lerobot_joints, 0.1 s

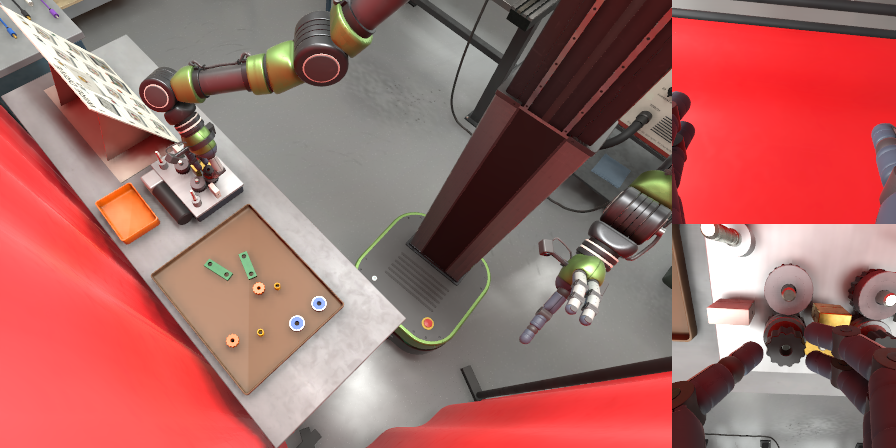R joints 47 33 44 26 -107 40, 462 -559 946, 1 -1 -100, 6 -100 1, 30, tips 0 -24 145, 12 23 147, -12 23 146. L joints -7 -55 140 -11 -32 13, 360 214 1216, 100 0 7, 7 0 -100, 126, tips 0 75 145, 12 -74 147, -12 -74 147. Torso joints 840. Base. Camera 721 22 1857, -36 -24 -90, -67 74 7
{"right_j1.pos": 46.8, "right_j2.pos": 32.6, "right_j3.pos": 43.9, "right_j4.pos": 25.7, "right_j5.pos": -106.8, "right_j6.pos": 40.4, "right_grip.pos": 24, "right_thumb_x.pos": 0.0, "right_thumb_y.pos": -24.0, "right_thumb_z.pos": 145.2, "right_index_x.pos": 11.5, "right_index_y.pos": 23.1, "right_index_z.pos": 146.6, "right_middle_x.pos": -11.5, "right_middle_y.pos": 22.9, "right_middle_z.pos": 146.4, "left_j1.pos": -6.8, "left_j2.pos": -55.2, "left_j3.pos": 140.2, "left_j4.pos": -10.7, "left_j5.pos": -31.5, "left_j6.pos": 13.3, "left_grip.pos": 100, "left_thumb_x.pos": 0.0, "left_thumb_y.pos": 75.2, "left_thumb_z.pos": 145.4, "left_index_x.pos": 11.5, "left_index_y.pos": -74.0, "left_index_z.pos": 146.6, "left_middle_x.pos": -11.5, "left_middle_y.pos": -74.0, "left_middle_z.pos": 146.6, "t1.pos": 840.2, "forward.pos": 0.0, "left.pos": 0.0, "turn_left.pos": 0.0}

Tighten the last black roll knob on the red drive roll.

{"right_j1.pos": 42.8, "right_j2.pos": 38.3, "right_j3.pos": 34.0, "right_j4.pos": 6.1, "right_j5.pos": -111.4, "right_j6.pos": 9.0, "right_grip.pos": 24, "right_thumb_x.pos": 0.0, "right_thumb_y.pos": -23.9, "right_thumb_z.pos": 145.0, "right_index_x.pos": 11.5, "right_index_y.pos": 22.5, "right_index_z.pos": 146.5, "right_middle_x.pos": -11.5, "right_middle_y.pos": 23.1, "right_middle_z.pos": 146.3, "left_j1.pos": -6.6, "left_j2.pos": -55.2, "left_j3.pos": 140.2, "left_j4.pos": -10.4, "left_j5.pos": -31.5, "left_j6.pos": 13.0, "left_grip.pos": 100, "left_thumb_x.pos": 0.0, "left_thumb_y.pos": 75.2, "left_thumb_z.pos": 145.4, "left_index_x.pos": 11.5, "left_index_y.pos": -74.1, "left_index_z.pos": 146.5, "left_middle_x.pos": -11.5, "left_middle_y.pos": -74.1, "left_middle_z.pos": 146.5, "t1.pos": 840.2, "forward.pos": 0.0, "left.pos": 0.1, "turn_left.pos": 0.0}
